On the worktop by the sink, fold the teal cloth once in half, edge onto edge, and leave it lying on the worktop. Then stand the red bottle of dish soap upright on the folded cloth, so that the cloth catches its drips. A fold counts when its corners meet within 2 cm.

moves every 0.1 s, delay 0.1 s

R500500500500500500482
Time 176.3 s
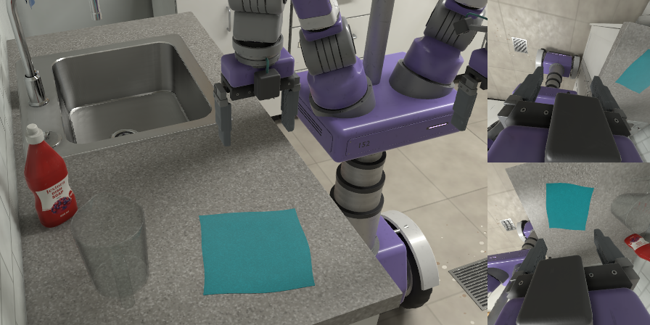C539 R501620417500600500407500464094e518569490 L600632442500600500407500464094e623569513

R500507502500501500500
R500517504500503500500
R499530507500505500500
R499541509500507500500
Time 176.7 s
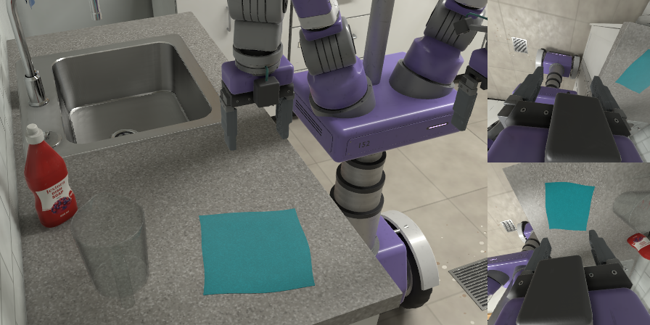C539 R501625418500600500406500467076e517569491 L600632442500600500407500464094e623569513

R499547511500509500500
R499549511500509500500
R499549511500508500500
R499547511500508500500
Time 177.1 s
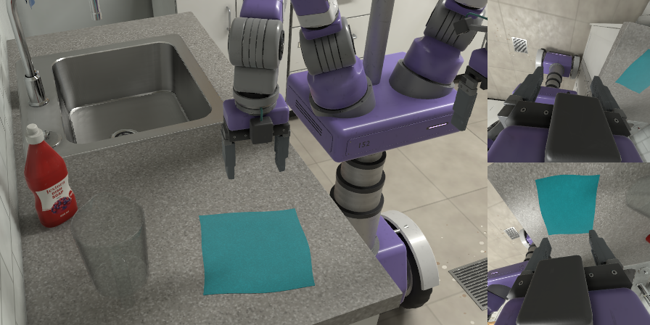C539 R501646423500600500402500479076e516568493 L600632442500600500407500464094e623569513

R500539510500507500500
R500529507500505500500
R500517504500503500500
R500507502
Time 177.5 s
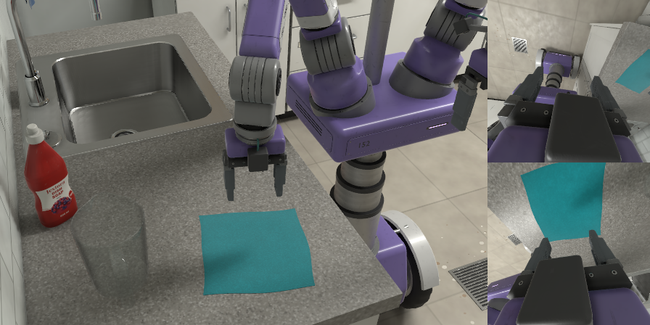C539 R500661426500600500401500488076e515569492 L600632442500600500407500464094e623569513

hold
hold
R500502499
R500510496
R500521492500501500500
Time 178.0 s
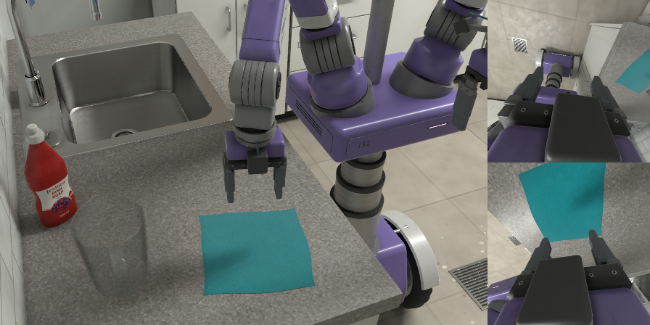C539 R500662426500600500401500488076e515569491 L600632442500600500407500464094e623569513

R499531489
R500538488
R500540490
R500538492
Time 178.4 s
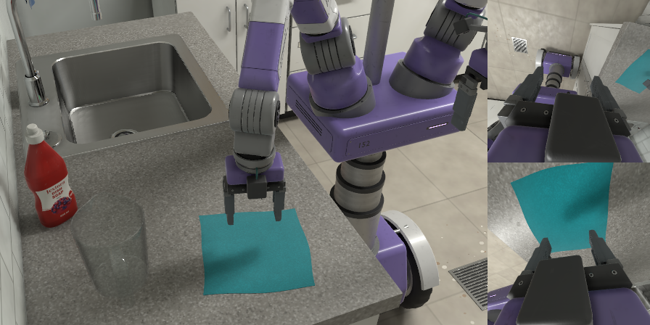C539 R500675422500600501401500489076e515574483 L600632442500600500407500464094e623569513

R500530495
R500522498
R500516500
R500513500
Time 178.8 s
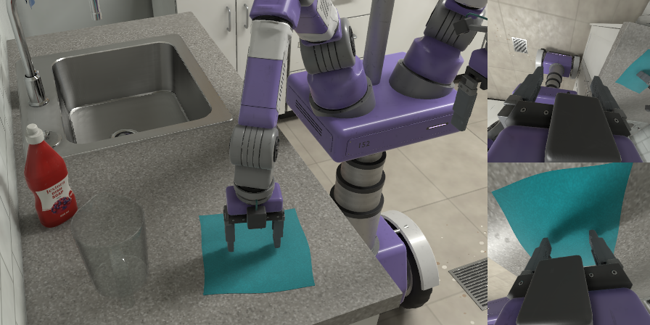C539 R500688420500600501401500489076e514581475 L600632442500600500407500464094e623569513

hold
R501507500
hold
hold
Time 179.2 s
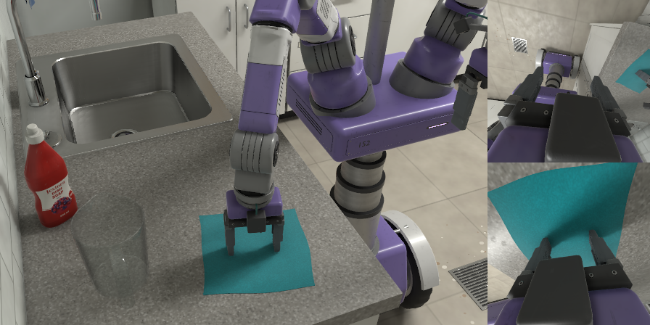C539 R500690420500600500401500489076e514582474 L600631442500600500407500464094e623569513

R501504500500500500490
R501502500500500500490
R500502500500500500490
hold
hold
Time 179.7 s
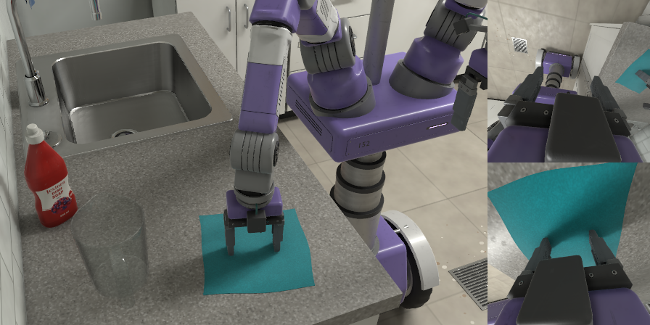C539 R500690420500600500401500489076e514581474 L600632442500600500407500464094e623569513

hold
R500502500501500500490
R500502500501500500490
R500502500500500500490
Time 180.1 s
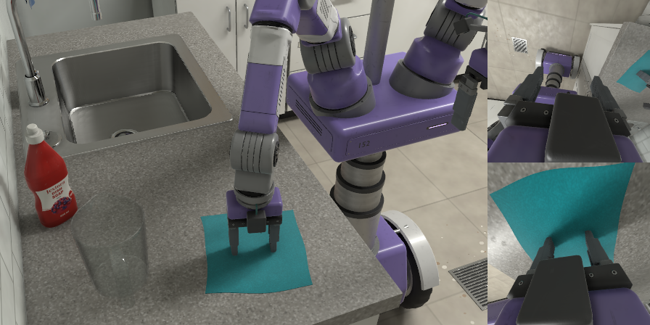C539 R500690420500600500401500489057e514582474 L600632442500600500407500464094e623569513

R501502500500500500490
R501502501500500500490
R500502501500500500490
R500502500500500500490
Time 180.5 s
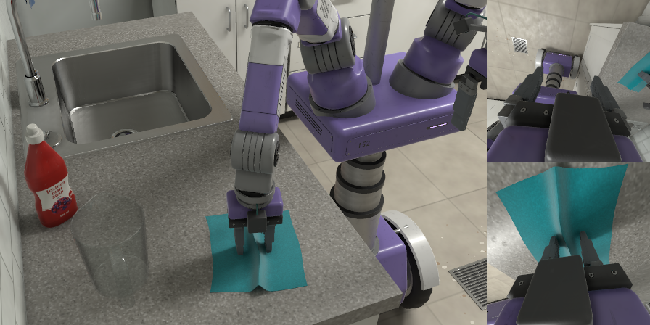C539 R500690420500600500401500489037e514581474 L600632442500600500407500464094e623569513

R500502500501500500490
R500502500501500500490
R500502500500500500490
R500502501500500500490
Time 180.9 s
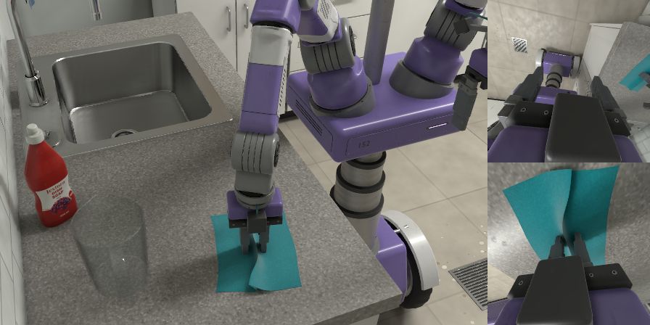C539 R500690420500600500401500489018e514582474 L600632442500600500407500464094e623569513

R500502501500500500491
R500502500500500500493
hold
R499502500500500500495
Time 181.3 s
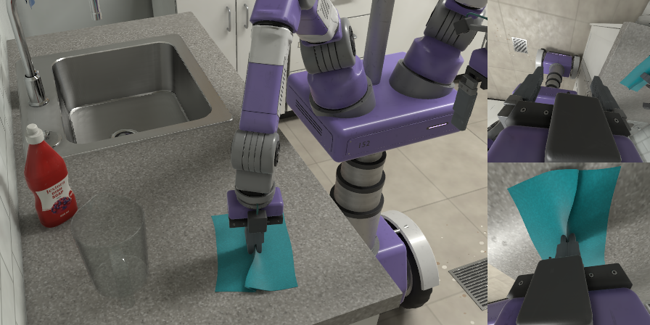C539 R500690420500600500401500489003e514581474 L600632442500600500407500464094e623569513

R499500500501500499500
R499492500501500495500
R498483500501500490500
R497475500501501487500
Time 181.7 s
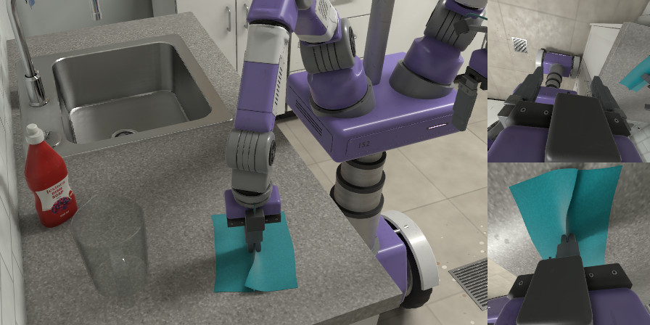C539 R500688420505600501401505489002e513582475 L600632442500600500407500464094e623569513

R499472500501500487500
R500471500501500492500
R501473500
R502475500500500501500
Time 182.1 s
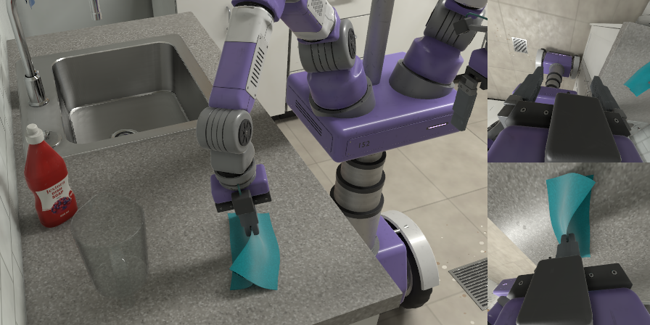C539 R500676420519598502402519490002e509580479 L600632442500600500407500464094e623569513

R502479500
R501488500500500501500
R500497500
hold
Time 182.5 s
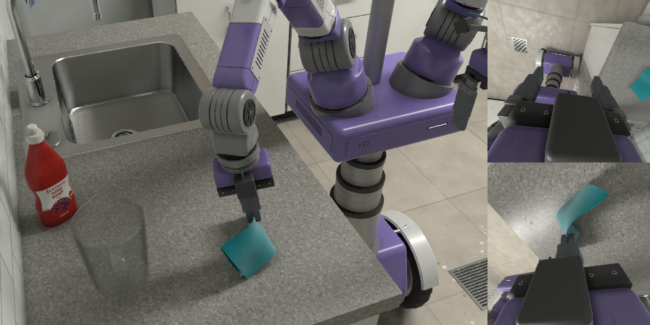C539 R500669420517598502402518490002e511577482 L600632442500600500407500464094e623569513

hold
hold
hold
hold
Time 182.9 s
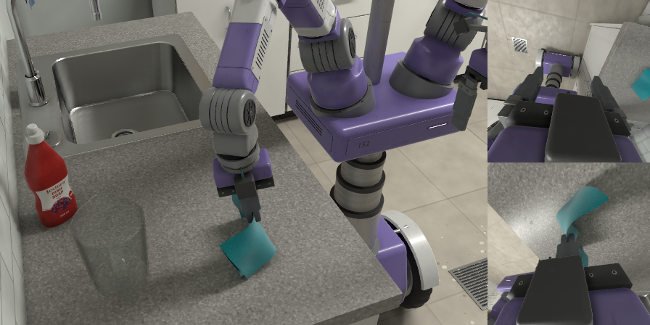C539 R500669420517598502402517490002e511577482 L600632442500600500407500464094e623569513

hold
hold
hold
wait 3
R512499503500499500500
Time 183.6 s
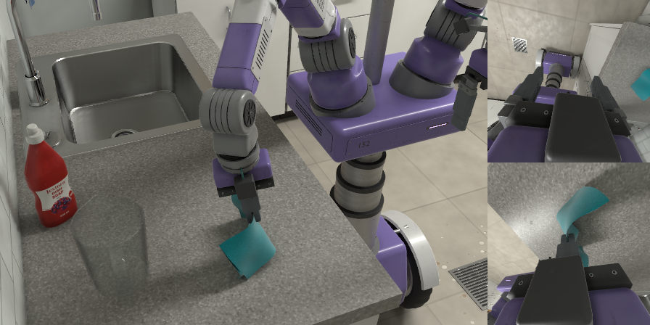C539 R500669420517598502402517490002e511577482 L600632442500600500407500464094e623569513

R524499506500497500500
R533499507500496500500
R538499509500495500500
R540499509500495500500
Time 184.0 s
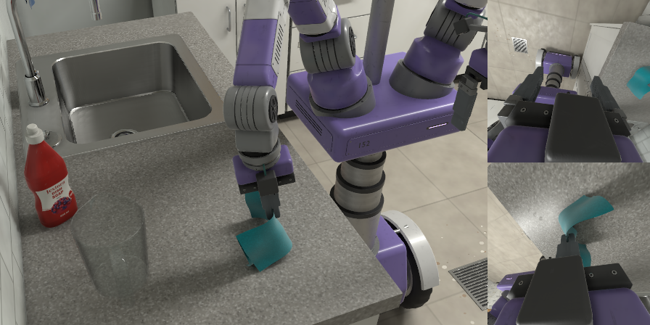C539 R511669422517598503403517486002e513574484 L600632442500600500407500464094e623569513

R540499509500495500500
R539498509500495500500
R540499510500495500500
R540499510500495500500
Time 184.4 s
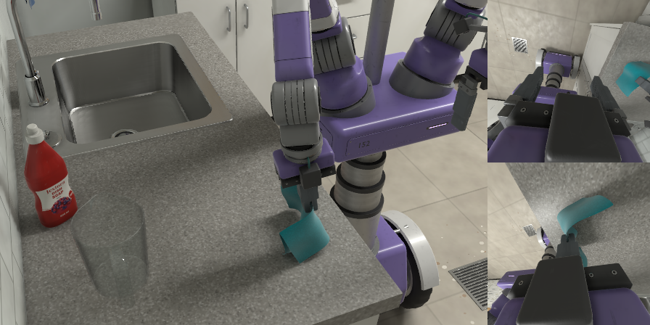C539 R528668426516599504404517478002e517571487 L600632442500600500407500464094e623569513

R539499509500495500500
R539499509500494500500
R540499510500495500500
R540499509500495500500
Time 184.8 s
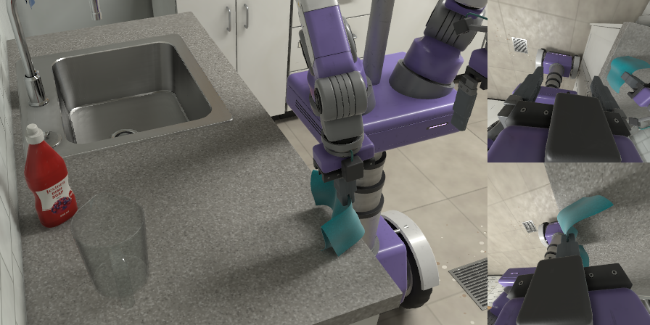C539 R545668431516599505406516471002e521569489 L600632442500600500407500464094e623569513

R538501509500495500500
R530512508500496501500
R520524506499498502500
R500528505
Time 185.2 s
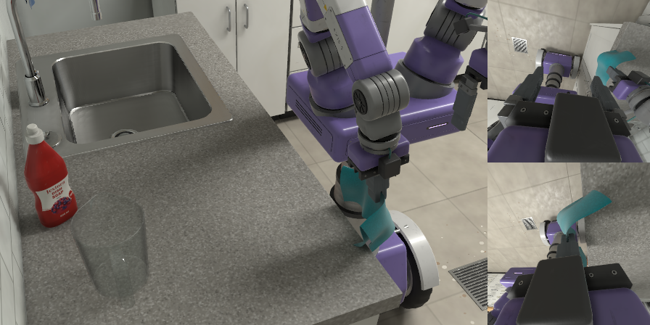C539 R560671434514599505407515465002e525568487 L600632442500600500407500464094e623569513

R481525505
R468517507501499498500
R463511508502499496500
R462509506502500494500
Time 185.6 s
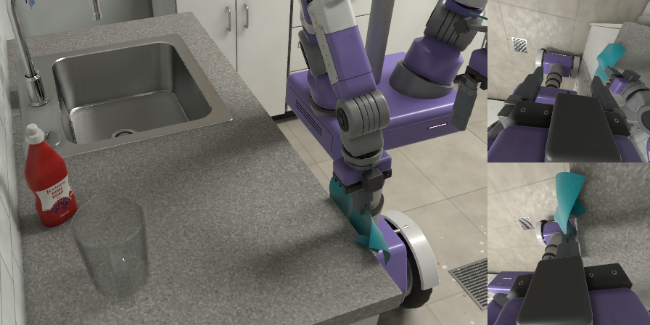C539 R551680437515599506408516464002e524571484 L600632442500600500407500464094e623569513

R463510504503500492500
R463510502504500490500
R464510500504500489500
R464508496504500490500
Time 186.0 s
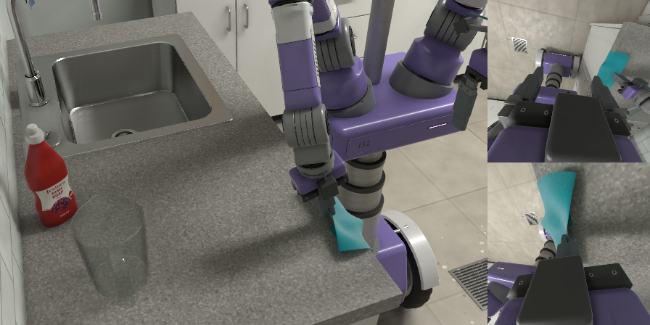C539 R535685438527596511411529466002e516573484 L600632442500600500407500464094e623569513

R464506494503500491500
R469505494502500494500
R477503494502500496500
R488501496
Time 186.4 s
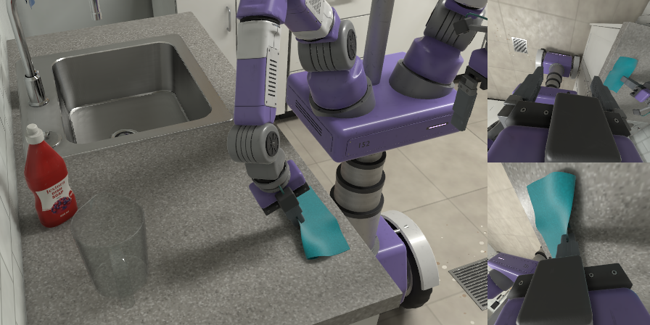C539 R521687436538591515415541467002e508580480 L600632442500600500407500464094e623569513

hold
R500500500500500500500
hold
R500499501
R504491502498500503500
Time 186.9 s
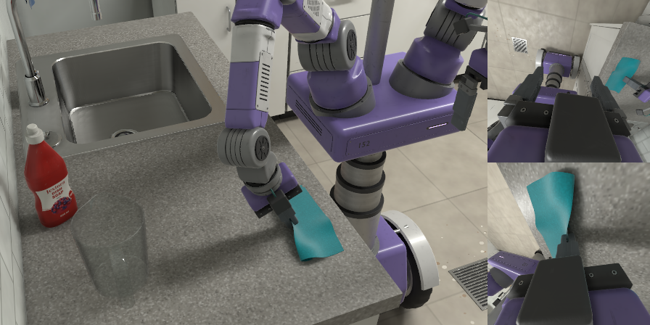C539 R519687435539591515415542468002e507582479 L600632442500600500407500464094e623569513

R508481503497500508500
R512472504496500511500
R514468504496500512500
R516466504497500509500
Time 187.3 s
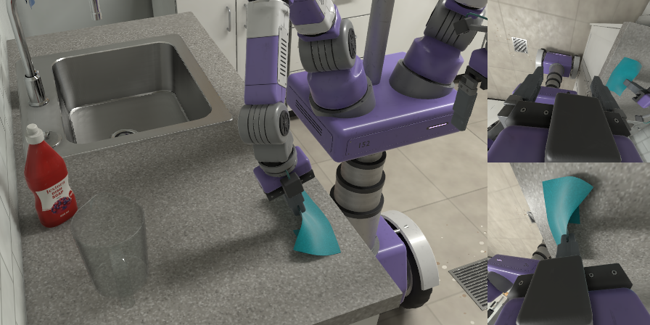C539 R523678437528595510411530466002e511575485 L600632442500600500407500464094e623569513

R518465504498500506500
R520466504499500504500
R522468504499499504500
R527473504499499503500
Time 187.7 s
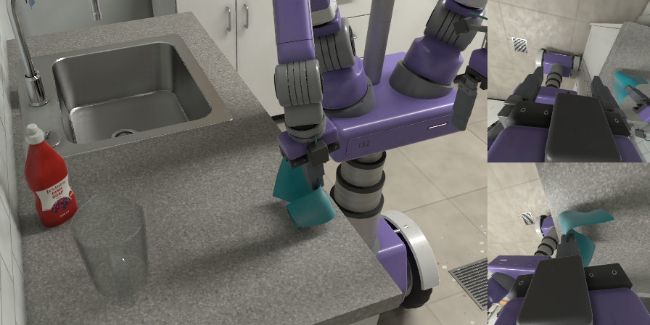C539 R531663438519598507409520465002e516567496 L600632442500600500407500464094e623569513

R532480506499500502500
R536489507
R539496508500500501500
R539500508500500501500
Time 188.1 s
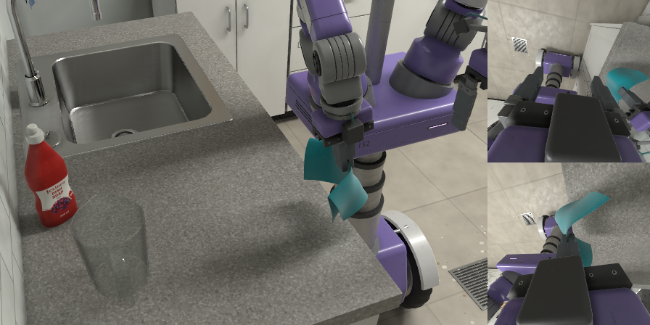C539 R545656441516599506408517465002e518564502 L600632442500600500407500464094e623569513

R538504508
R531515506499500500500
R522528505499500501500
R512536502
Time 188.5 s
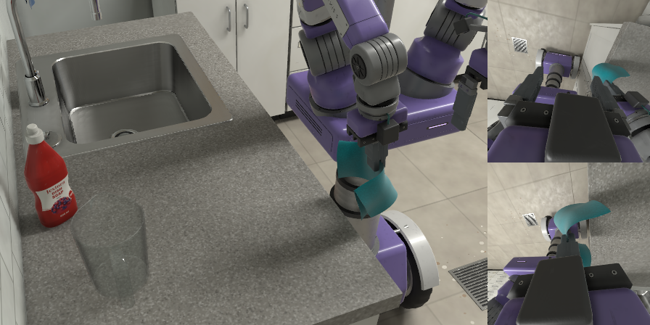C539 R559661444515599506408516465002e521564499 L600632442500600500407500464094e623569513

R504537500
R500532500500500501500
R499524501
R500513500
